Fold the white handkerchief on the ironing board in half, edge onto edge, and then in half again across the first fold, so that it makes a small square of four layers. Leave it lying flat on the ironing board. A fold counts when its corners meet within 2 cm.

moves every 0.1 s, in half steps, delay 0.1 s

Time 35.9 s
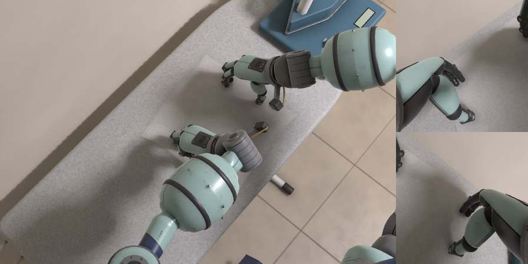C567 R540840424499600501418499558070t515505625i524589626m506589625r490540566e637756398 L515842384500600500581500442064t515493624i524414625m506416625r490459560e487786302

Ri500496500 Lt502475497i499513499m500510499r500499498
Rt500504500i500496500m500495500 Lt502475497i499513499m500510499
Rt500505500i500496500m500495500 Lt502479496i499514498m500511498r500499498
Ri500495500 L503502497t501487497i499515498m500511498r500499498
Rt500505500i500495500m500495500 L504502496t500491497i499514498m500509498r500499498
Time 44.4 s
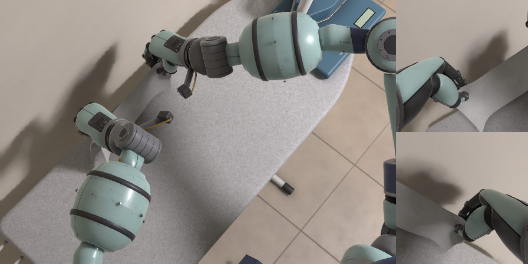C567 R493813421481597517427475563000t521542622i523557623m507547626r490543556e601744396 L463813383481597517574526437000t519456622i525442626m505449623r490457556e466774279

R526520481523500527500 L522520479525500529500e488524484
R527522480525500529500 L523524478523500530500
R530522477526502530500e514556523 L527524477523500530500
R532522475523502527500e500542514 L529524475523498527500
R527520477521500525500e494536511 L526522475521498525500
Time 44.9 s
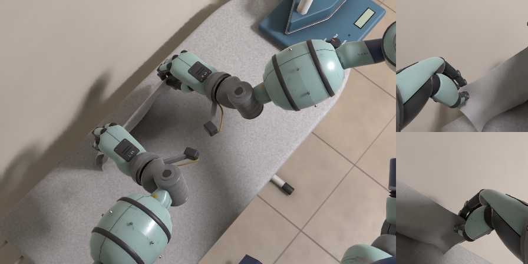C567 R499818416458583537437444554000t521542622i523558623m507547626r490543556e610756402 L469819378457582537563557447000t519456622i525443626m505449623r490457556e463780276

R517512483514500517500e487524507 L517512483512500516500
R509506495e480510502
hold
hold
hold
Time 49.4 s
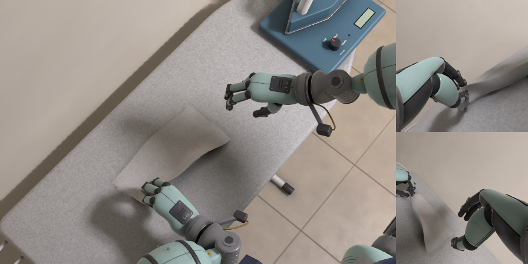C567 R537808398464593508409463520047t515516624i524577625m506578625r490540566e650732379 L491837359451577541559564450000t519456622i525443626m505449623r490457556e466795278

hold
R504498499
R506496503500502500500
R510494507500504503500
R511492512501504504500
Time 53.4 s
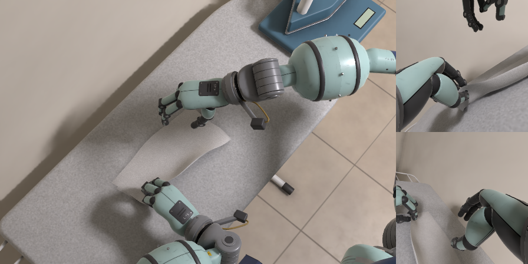C567 R503810389473596494404474504047t515516624i524577625m506578625r490540566e623775405 L491837359451577541559564450000t519456622i525442626m505449623r490457556e466795278

R488490476516486482500e438452498
R492492480515486483500e444454496
R496490482513488485500e451462494
R499490487513490485500e452466493
R500490489515490486500e456466492
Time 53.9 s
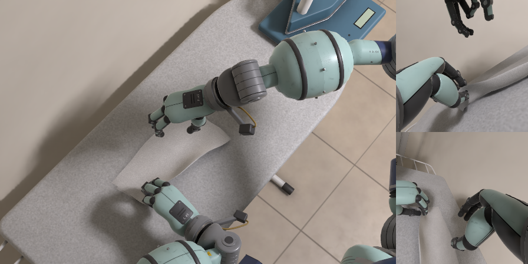C567 R502808385489599505401489490047t515516624i524577625m506578625r490540566e613763404 L491837359451577541558564450000t519456622i525443626m505449623r490457556e466795278

R502490490512492489500e461468490
R502492493510494490500e465474492
R504492496509494492500e468480492
R504492496507496493500e469486494
R504494496504498493500e473492495
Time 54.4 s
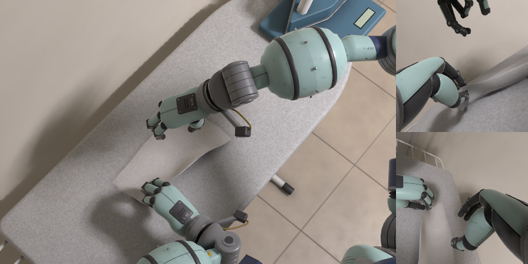C567 R502806385496599512401498485047t515516624i524577625m506578625r490540566e609755401 L491837359451577541559564450000t519456622i525442626m505449623r490457556e466795278

R503494497504498496500
hold
hold
hold
hold
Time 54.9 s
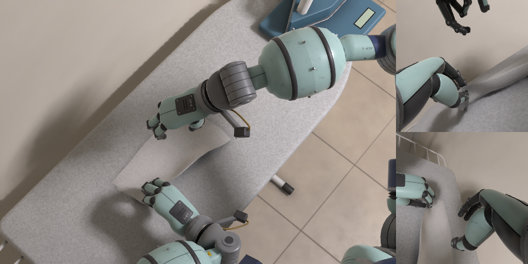C567 R502806385497599514401500484047t515516624i524577625m506578625r490540566e608754401 L491837359451577541558564450000t519456622i525443626m505449623r490457556e466795278

hold
R500500497
hold
R501500499
hold
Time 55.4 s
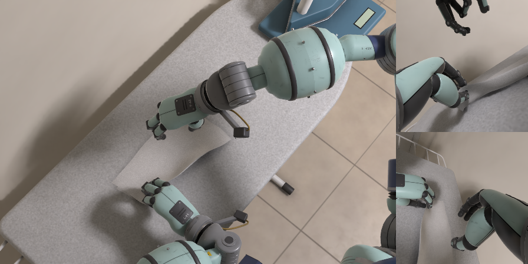C567 R502806385497599514401500484047t515516624i524577625m506578625r490540566e608754401 L491837359451577541559564450000t519456622i525443626m505449623r490457556e466795278

hold
R488498490500490497500 L506492500495500510500
R472498482503480494500 L508484503490502521500e514478523
R458502476504472493500 L508480506488502525500e515470527
R454504472504468493500 L510478505488502525500
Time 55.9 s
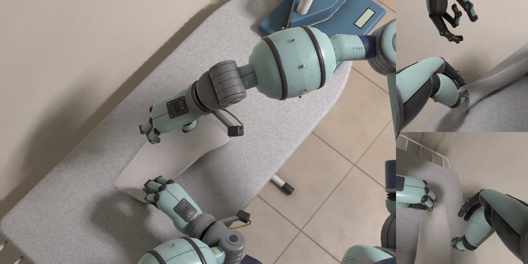C567 R496806382499599515404503471047t515516624i524577625m506578625r490540566e601754400 L492834359443573538550568446000t519456622i525443626m505449623r490457556e468791283

R453508468503466492500 L513480505487502527500
R454508466504466493500e413518484 L514480506487502527500
R458516465504466493500e416520481 L513482507485502525500
R460518464504466493500 L513482507485502525500
R461522462504466493500 L514484509484502526500
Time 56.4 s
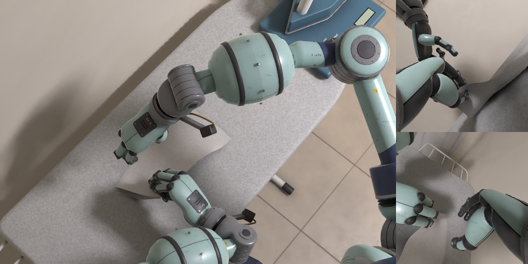C567 R483810373501598519421513440047t515516624i524577625m506578625r490540566e582757396 L494829361426560530530570435000t519456622i525443626m505449623r490457556e473784290

R466524464504468493500 L517484512482504525500
R475520471503474494500 L518486513484504524500
R485516476502480496500 L518488513484504524500
R496508487501490499500 L519488515482506525500e511500512
R500502494 L519488515482506522500e508512506
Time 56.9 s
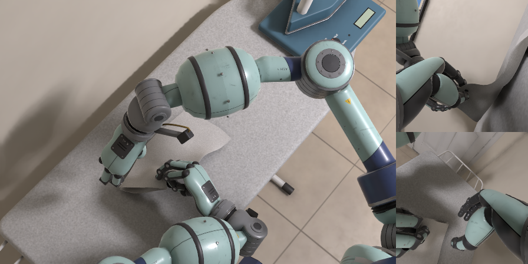C567 R477815368502598522434517427047t515516624i524577625m506578625r490540566e571761392 L498825365415546525511563423000t519456622i525443626m505449623r490457556e479780296

Re485512493 L512492510488502514500e504512502
hold
L503494500501502501500
hold
hold
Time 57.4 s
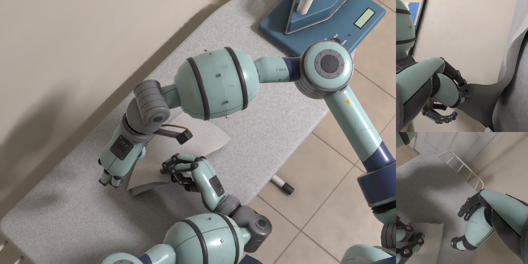C567 R477815368502598522434517427047t515516624i524577625m506578625r490540566e571761392 L499825366413542525507561421000t519456622i525443626m505449623r490457556e480781297

hold
hold
hold
hold
hold
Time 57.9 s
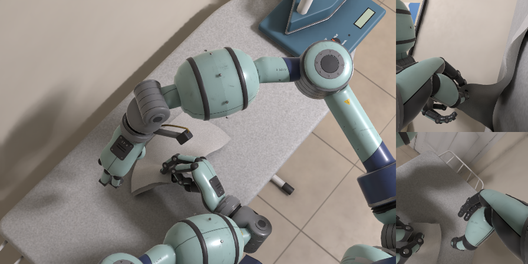C567 R477815368502598522434517427047t515516624i524577625m506578625r490540566e571761392 L499825366413543525507561421000t519456622i525443626m505449623r490457556e480781297

hold
hold
hold
hold
R504500496501498499500
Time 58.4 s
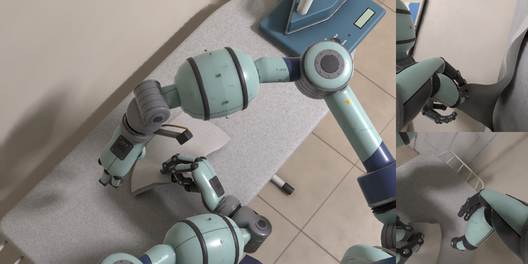C567 R477815368502598522434517427047t515516624i524577625m506578625r490540566e571761392 L499825366413543525507561421000t519456622i525443626m505449623r490457556e480781297

R506506489507492496500t500496500i500504500m500504500
R508512482513486490500t500493500i500507500m500507500
R513518479519480485500t500490500i500510500m500510500
R520524484522478485500t500492500i500508500m500508500
R524528485523476484500t500495500
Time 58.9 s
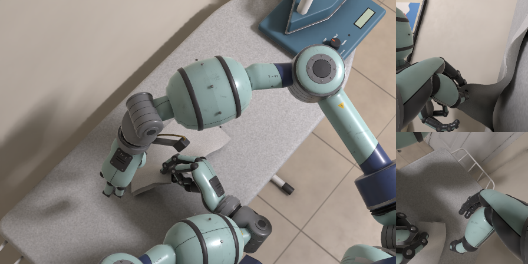C567 R479819365507594534446533422066t515507624i524587625m506588625r490540566e566760389 L499825366413543525507561421000t519456622i525443626m505449623r490457556e480781297

R523530486522474482500
R522534488522474482500e457506469
R522536488523474484500
R521532491523476484500
R520532495520478484500
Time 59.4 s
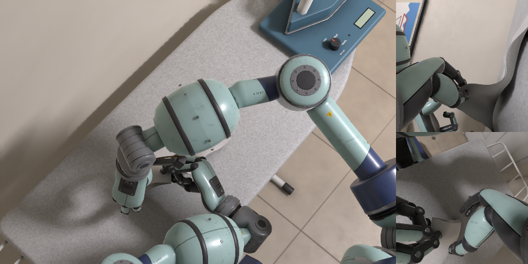C567 R485828363511583555473556422070t515505624i524589625m506589625r490540566e559758383 L499825366413543525507561421000t519456622i525443626m505449623r490457556e480781297

R520530501517482486500
R520526509512488492500 L501498499
R518516522506494497500
R516508532501498499500
R510502534
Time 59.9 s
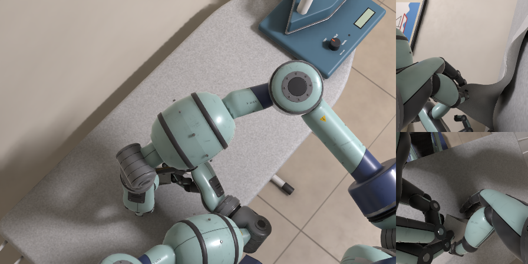C567 R489834368511577563485564425070t515505624i524589625m506589625r490540566e558760383 L499825366413543525507561421000t519456622i525443626m505449623r490457556e480781297

R506498533
R505498526
R502498517
R503498509
hold
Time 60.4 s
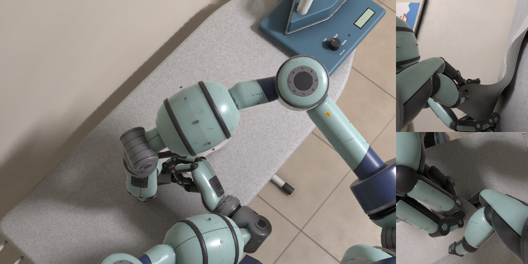C567 R490834374511577563485564425070t515505624i524589625m506589625r490540566e560761385 L499825366413543525507561421000t519456622i525443626m505449623r490457556e480781297

hold
hold
R503488497501504501500
R503478500501510501500e488498490 L504498499e493518493
R501474504499512501500e493498493 L504498499499500501500e489522491
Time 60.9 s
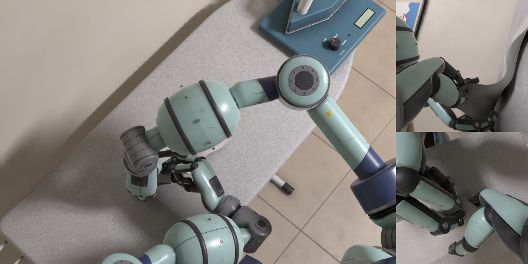C567 R490832374513576563482564426070t515505624i524589625m506589625r490540566e561760385 L499825366413543525507561421000t519456622i525443626m505449623r490457556e480782297

R500476506497514503500 L504496499498502504500e492522491
R500478506497514506500 L504496502497504506500e492518491
R500478508497516506500 L506496503497504506500
R501478513494518506500 L507496502494506508500e490516490
R502478517494520508500 L511494503491510514500e488520487
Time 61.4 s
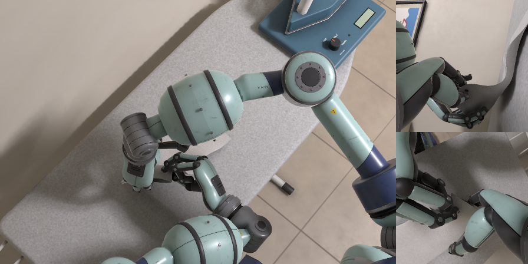C567 R489826377518579558469561427070t515505624i524589625m506589625r490540566e563757386 L500824367412539526502558419000t519456622i525442626m505449623r490457556e479785296

R504480524493522510500 L514494506487514521500e486522485
R505482528490524512500 L514492509482514525500e486518485
R506486527491522511500 L513492507482514522500e483516483
R508488523494516511500 L511492506484512518500e482514481
R507492519495514510500 L510494505487512515500e486520483
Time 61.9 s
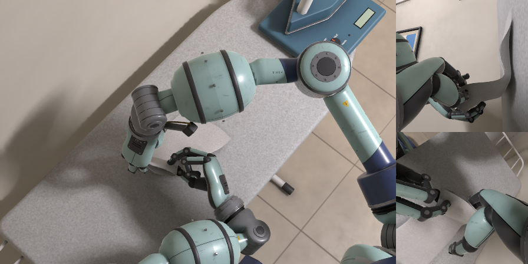C567 R490822383520585548449551431070t515505624i524589625m506589625r490540566e571757391 L502822370409526533481544412000t519456622i525443626m505449623r490457556e476789293

R504490518495514510500 L510492505488510514500e488518484
R504496510497508506500 L507496502493506510500e492514488
R504498502499504501500
R503498497
hold
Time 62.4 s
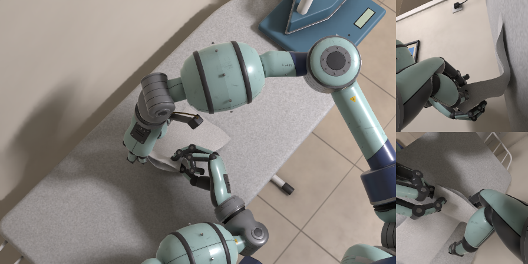C567 R491821386520587545442547433070t515505624i524589625m506589625r490540566e574757392 L503821371409521536474538411000t519456622i525443626m505449623r490457556e475791291

Rt500501500i500499500m500499500
R502498496t500505500i500496500m500496500
R499498493t500505500i500495500m500495500
R497496491t500505500i500495500m500495500
R497496491t500504500i500495500m500495500
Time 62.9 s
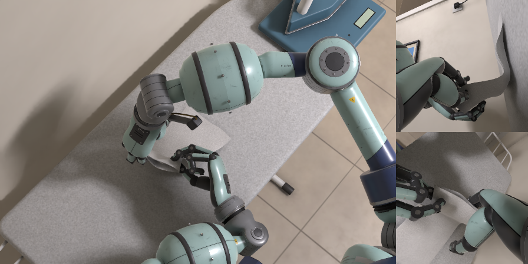C567 R490821385520587545443547433060t515510624i524584625m506584625r490540566e573757392 L503821371409522536474538411000t519456622i525443626m505449623r490457556e475791291

R497496491t500504500i500495500m500495500
R497496491t500504500i500495500m500495500
R496496493t500504500i500495500m500495500
R496498493t500504500i500495500m500495500
R497498491t500504500i500495500m500495500
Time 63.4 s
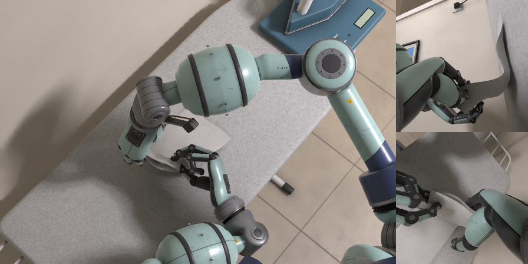C567 R488821384520587545443547433045t515516624i524575625m506576626r490540566e571757391 L503821371409521536474538411000t519456622i525443626m505449623r490457556e475791291

R497496491t500504500i500495500m500495500
R497496491t500504500i500495500m500495500
R497496491t500504500i500495500m500495500
R497498491t500504500i500495500m500495500
R499500493t500505500i500495500m500495500
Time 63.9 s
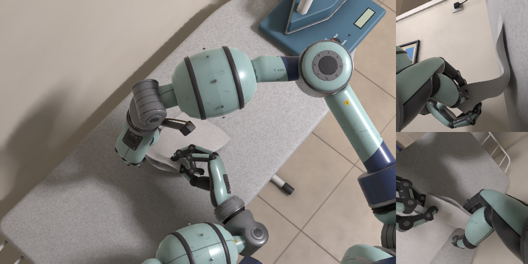C567 R487820382520587545443547433031t515522624i524567626m506568626r490540566e569757390 L503821371409522536474538411000t519456622i525443626m505449623r490457556e475791291

R500502494t500505500i500495500m500495500
R500500494t500505500i500494500m500495500
R499500493t500505500i500494500m500494500
R499502493t500505500i500494500m500494500
R499502493t500505500i500494500m500494500
